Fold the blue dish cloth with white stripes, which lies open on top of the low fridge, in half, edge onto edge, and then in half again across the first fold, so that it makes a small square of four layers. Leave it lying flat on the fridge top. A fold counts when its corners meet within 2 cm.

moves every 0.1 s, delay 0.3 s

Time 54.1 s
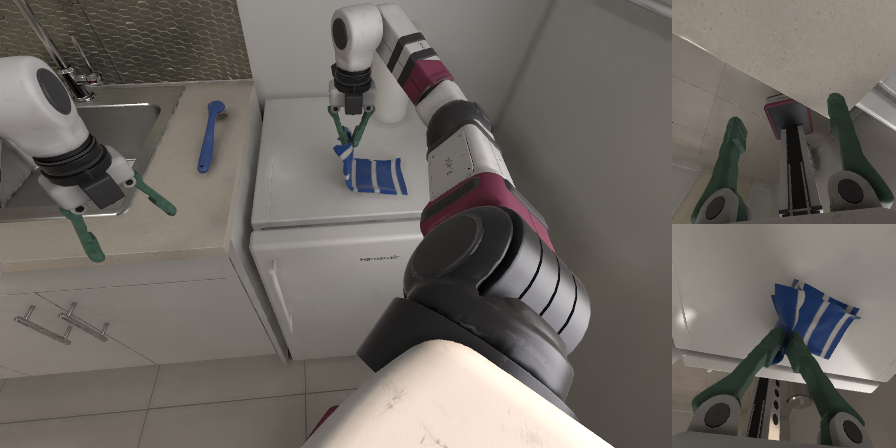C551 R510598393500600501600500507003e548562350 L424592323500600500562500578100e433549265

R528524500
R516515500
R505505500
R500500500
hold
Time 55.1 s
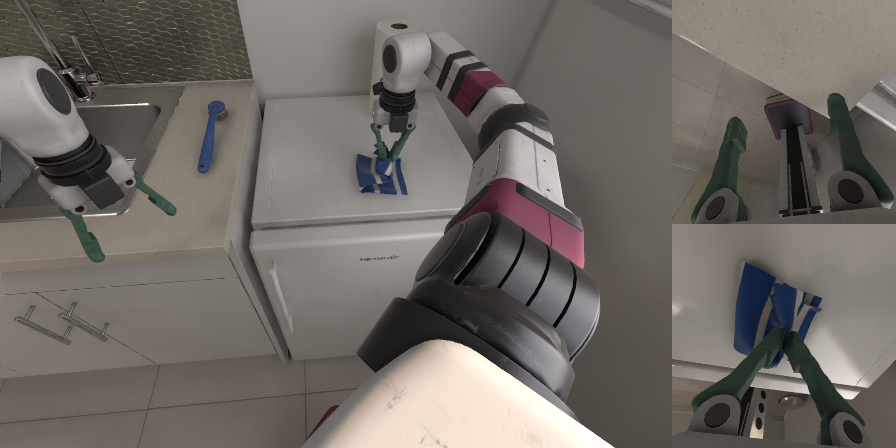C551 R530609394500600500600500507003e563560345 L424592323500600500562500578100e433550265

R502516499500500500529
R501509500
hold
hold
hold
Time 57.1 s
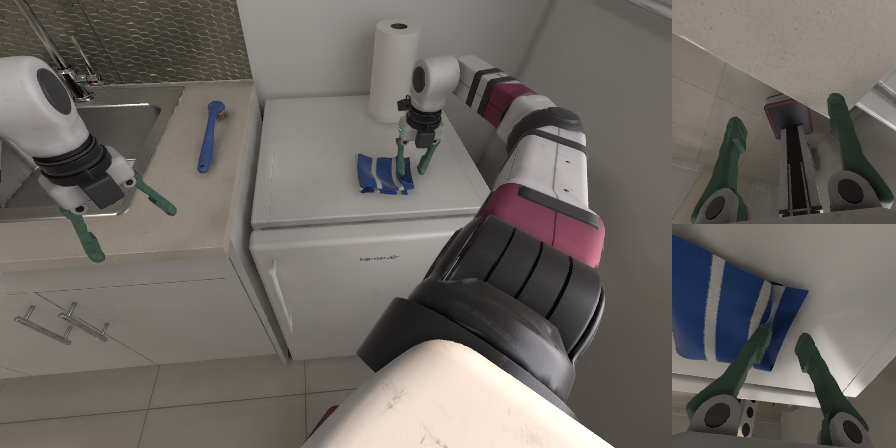C551 R545617393500600500600500507032e571559340 L424591323500600500562500578100e433550265

R502495499500500500503
R503489498500500500508
R501481498
R498476499
R498483500
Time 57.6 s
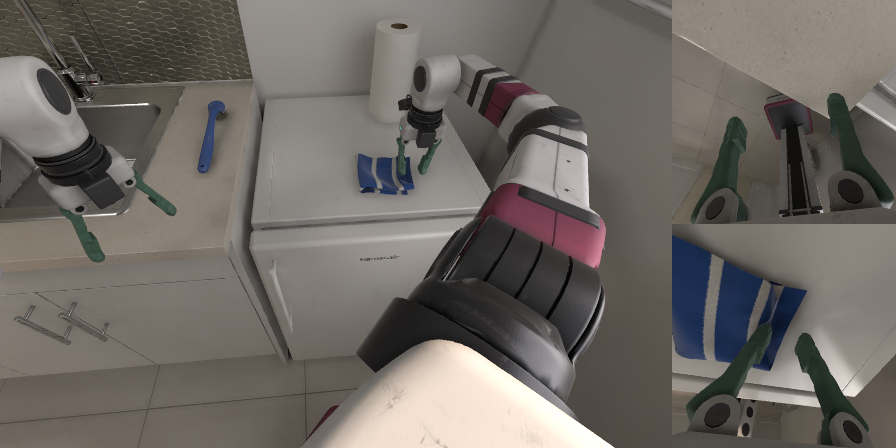C551 R546617393500600500600500507032e572558340 L424592323500600500562500578100e433550265

hold
R500500500
hold
hold
hold
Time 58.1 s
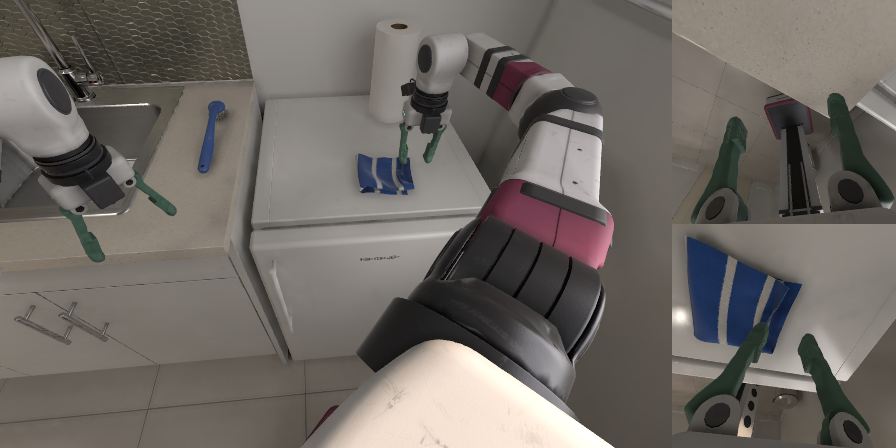C550 R546608393501600500600499507040e573553340 L424591323500600500562500578100e433550265

R493507499500500503486
R488514498500500506483
R491516499500500507500
R497516500500500506500
R500515500
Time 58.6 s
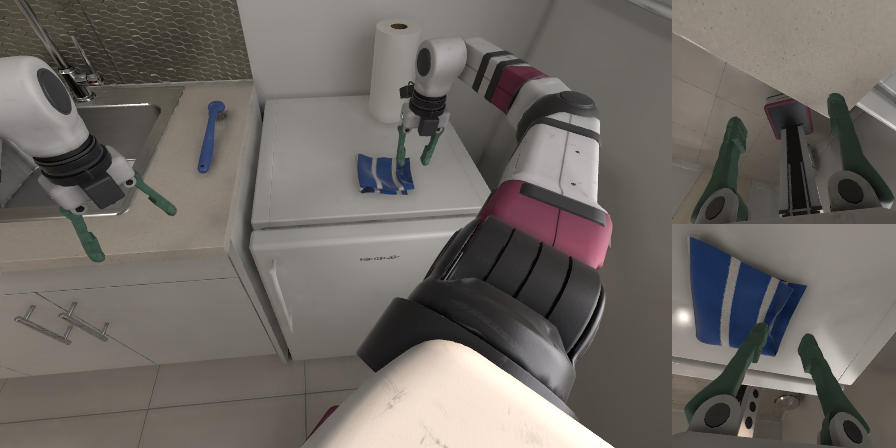C550 R543611393497600500600503507040e572554340 L424591323500600500562500578100e433550265

R500512499500500501500
R500509500
R500507500500500500492
R498504500500500501500
R498502499500500501491
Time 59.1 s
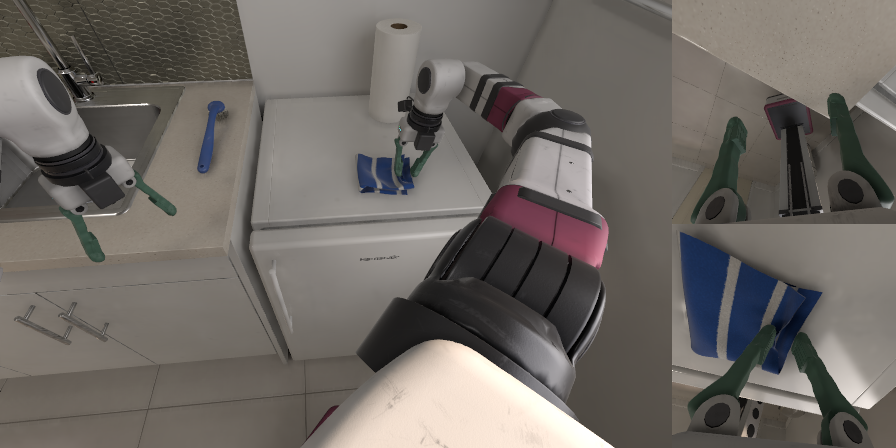C551 R542619392490600499599510507023e573559339 L424591323500600500562500578100e433550265

R498502499500500502500
R497502500500500502497
R497502500500500503500
R497502500500500504500
R497502500
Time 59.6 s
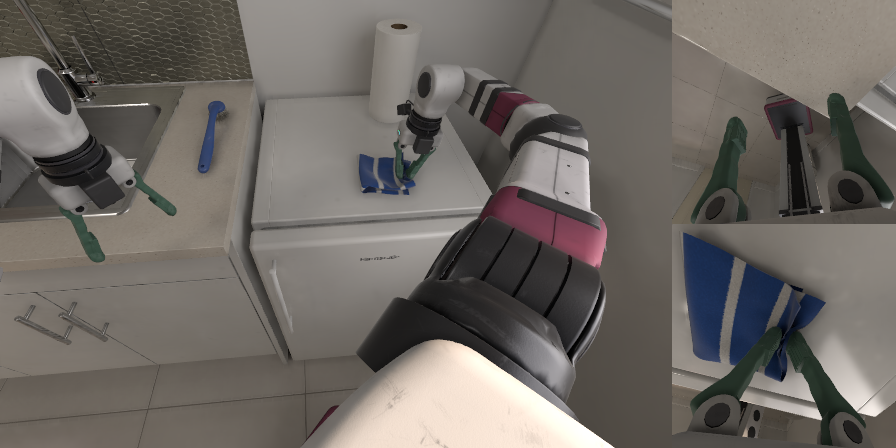C550 R541620392488599499599512507008e573561339 L424591323500600500562500578100e433550265

R497502500500500502495
hold
hold
R500502500
hold
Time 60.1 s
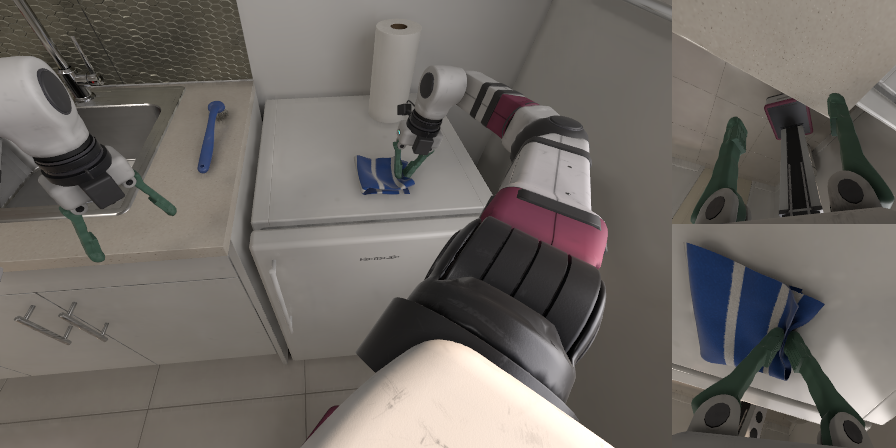C550 R539620392483599499598517507003e573561339 L424591324500600500562500578100e433550265

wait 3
R499498500
R499493500
R498488500500499498500
R497484500500498497500
R495482499500498497500
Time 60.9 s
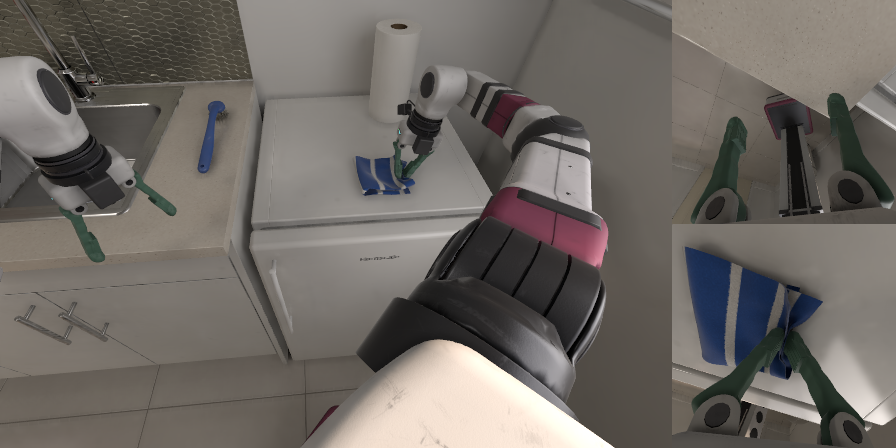C550 R539620392483599499598517507003e573561339 L424591323500600500562500578100e433550265

R494481499500498497500
R497488500
R499496500
hold
hold
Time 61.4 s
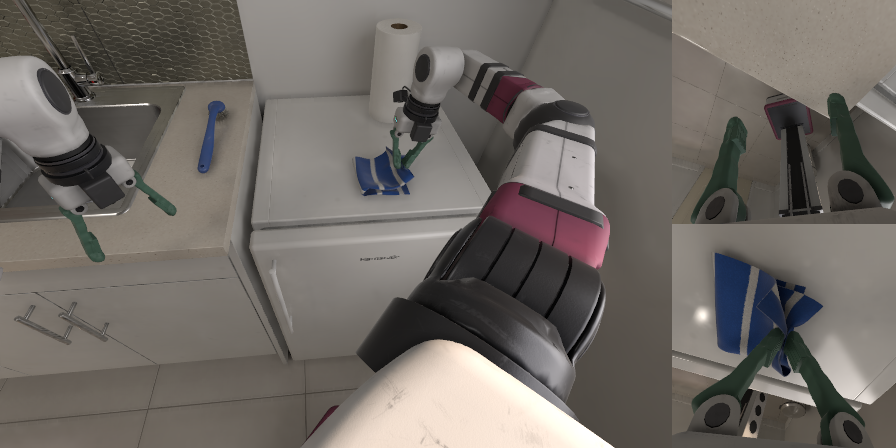C551 R537612392488599499599512510003e572556340 L424591323500600500562500578100e433550265

hold
hold
hold
hold
hold
hold
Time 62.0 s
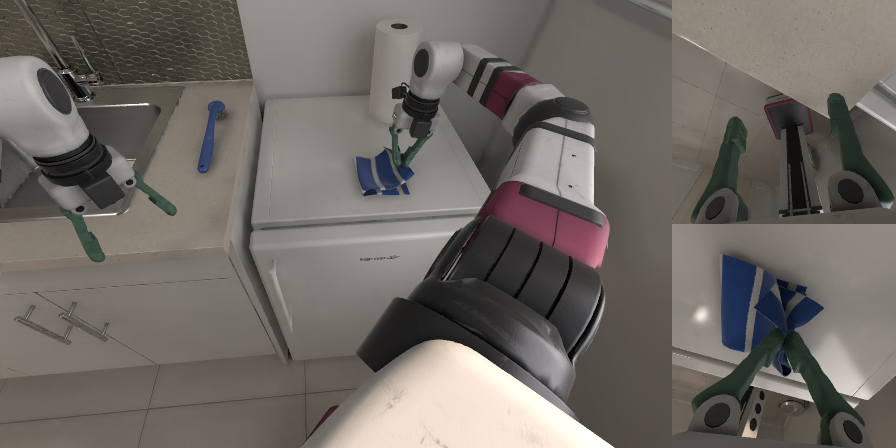C551 R537611392488599499599512510003e572556340 L424591323500600500562500578100e433550265

hold
hold
hold
hold
hold
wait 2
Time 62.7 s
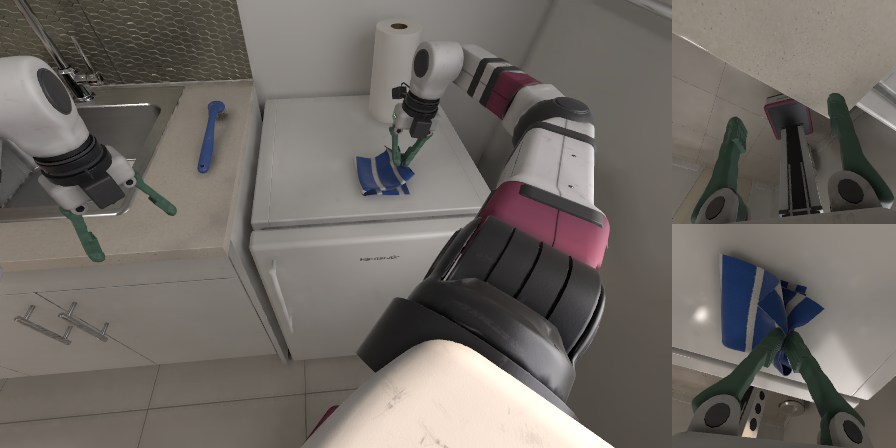C551 R537611392488599499599512510003e572556340 L424591323500600500562500578100e433550265

hold
hold
hold
hold
hold
hold
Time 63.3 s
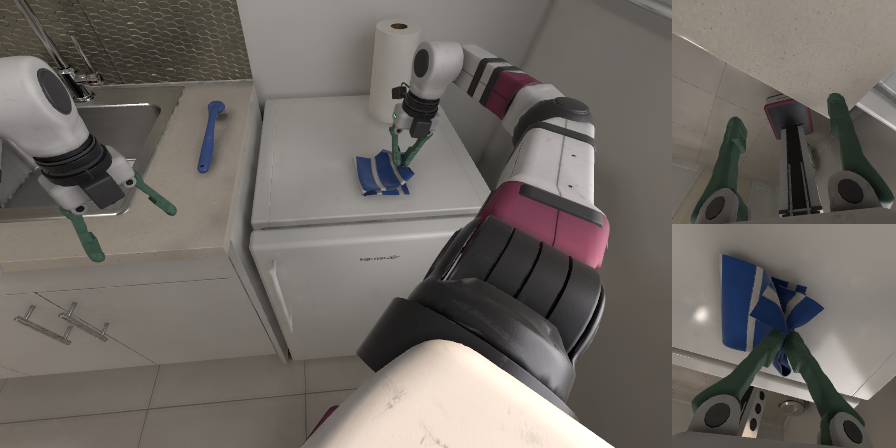C551 R537611392488599499599512510003e572556340 L424591323500600500562500578100e433550265

hold
hold
hold
hold
hold
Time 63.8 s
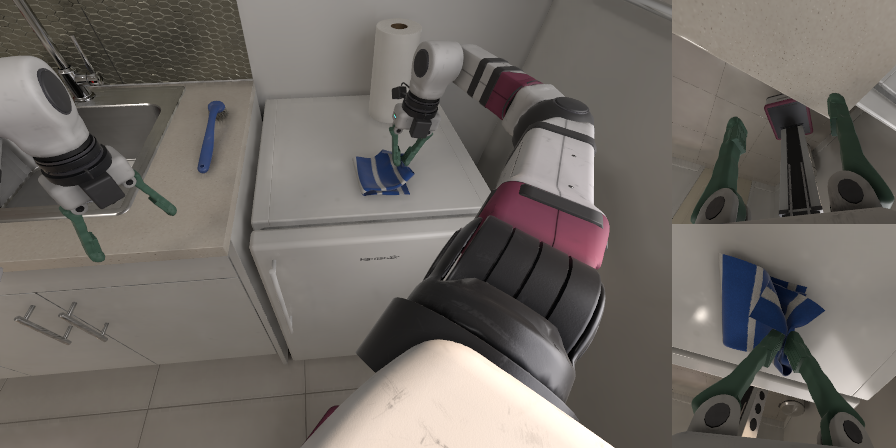C551 R537611392488599499599512510003e572556340 L424592323500600500562500578100e433550265

hold
hold
hold
hold
hold
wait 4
